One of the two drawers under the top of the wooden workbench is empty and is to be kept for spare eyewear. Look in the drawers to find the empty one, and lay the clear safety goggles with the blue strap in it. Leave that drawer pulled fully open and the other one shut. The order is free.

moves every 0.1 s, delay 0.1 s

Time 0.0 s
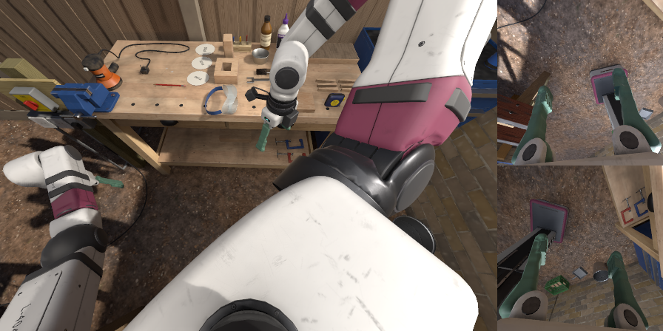C563 R517604328500600500573500569100e551501328 L372643293500600500573500569100e417588251

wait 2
R499500503501501502500
R496501508501503504500
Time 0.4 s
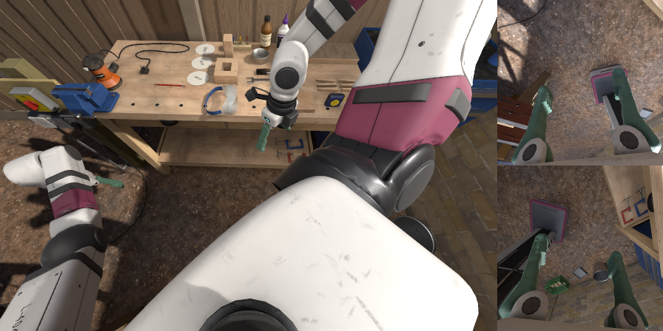C563 R517604328500600500573500569100e551501328 L372643293500600500573500569100e417588251

R494501512502504506500
R493501517503505508500
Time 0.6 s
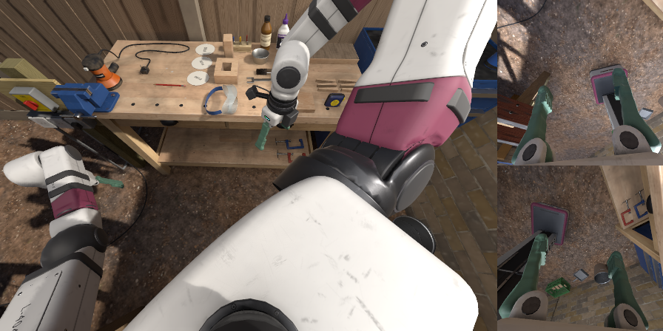C563 R516605330497600501574502567100e553502328 L372643293500600500573500569100e417588251

R492502522503507510500
R492502527504510512500
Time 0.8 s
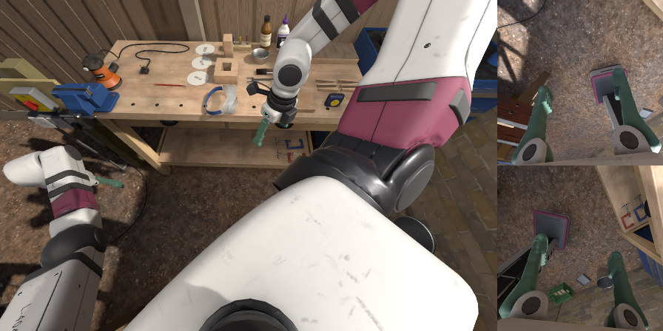C563 R515605333491600503576505565100e557504329 L372643293500600500573500569100e417588251

R492502531505512514500
R494502534505513515500
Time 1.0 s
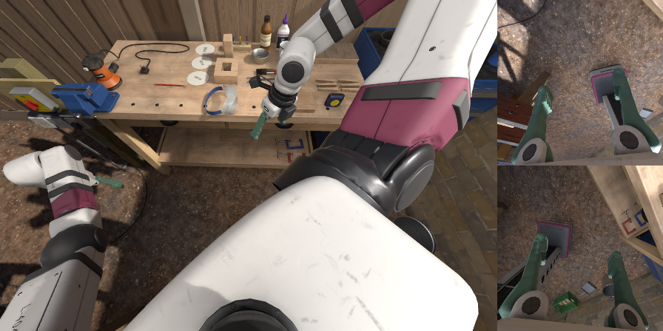C563 R513605339482598506580510559100e563508329 L372643293500600500573500569100e417588251

R498504536505514516500
R501506538505516516500
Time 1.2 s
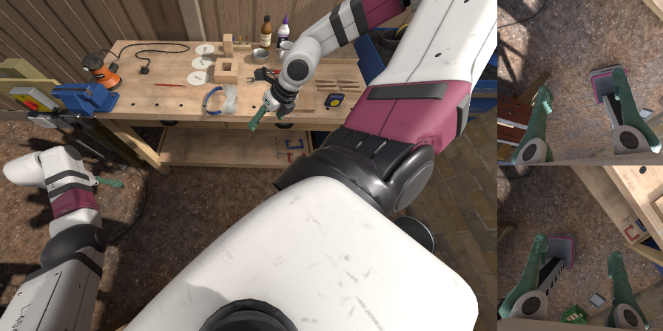C563 R511606346472595512584518551100e570514329 L372643293500600500573500569100e417588251

R505508539505518516500e529539493
R509512537505519516500e529546489
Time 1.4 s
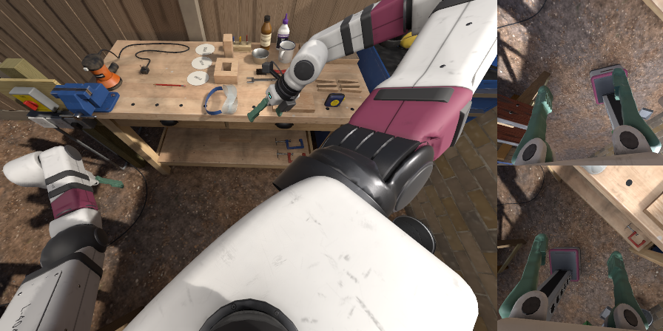C563 R511607355462591519587527542100e578523328 L372643293500600500573500569100e416588251

R513516535504519515500e525549487
R516521531502520514500e520549485
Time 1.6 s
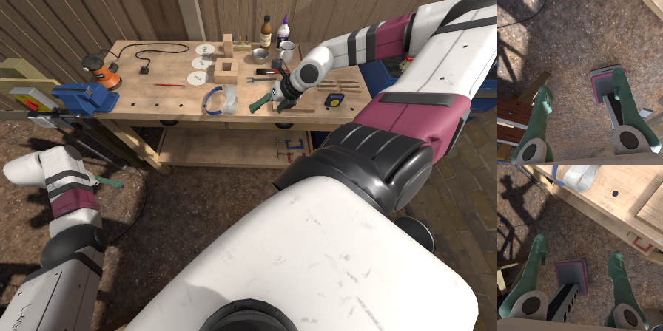C563 R513610363455585528588537530100e585534325 L372643293500600500573500569100e417588251

R518525527501520513500e515550483
R519529521500520512500
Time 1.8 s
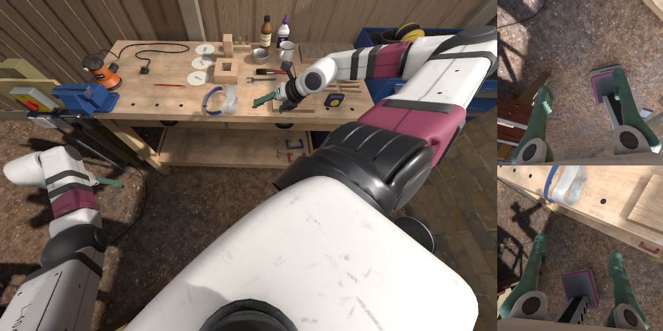C563 R517614370450579536587547517100e589545322 L372643293500600500573500569100e417588251

R519533515499519511500
R518536509498518510500
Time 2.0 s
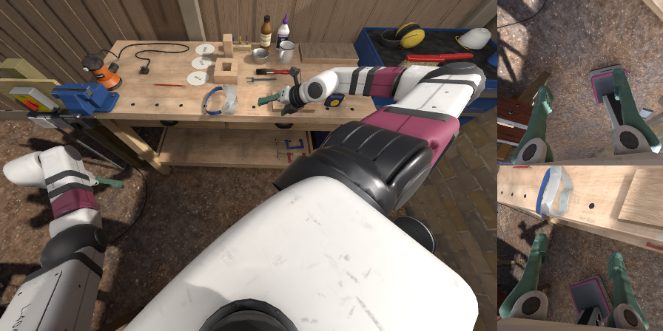C563 R521621375449574543584555504100e592556318 L372643293500600500573500569100e416588251

R515537504497517508500
R512536500496515507500
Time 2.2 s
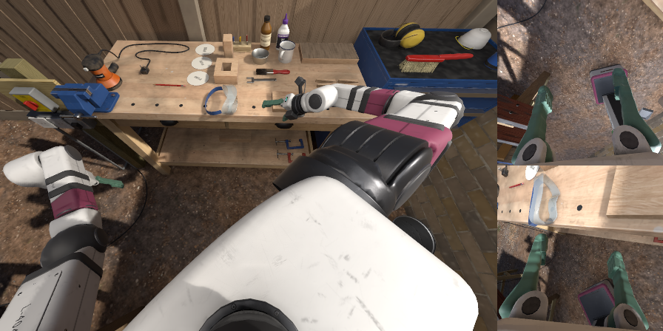C563 R525629377449571549578561492100e592567313 L372643293500600500573500569100e417588251

R509535496496513506500
R507532494496512505500
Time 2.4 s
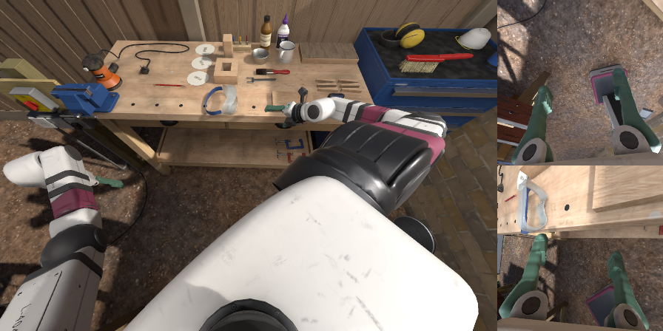C563 R527637377451570553573566481100e591576308 L372643293500600500573500569100e416588251

R504527493496510504500
R502522493496507503500
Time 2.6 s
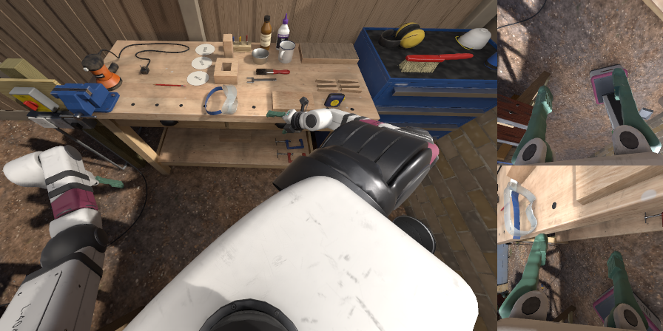C563 R529645376453569555568568472100e590582304 L372643293500600500573500569100e417588251

R502517494497505503500
R501510496
